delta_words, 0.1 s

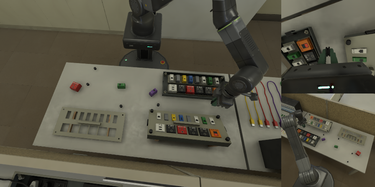R 365 647 243, 0 100 0, -29 0 -96, 13. Base. Camera 1430, -2 91 42, 100 2 0

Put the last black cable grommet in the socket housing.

R left 6 up 13 away 4 cw 2 close 13 B500500500
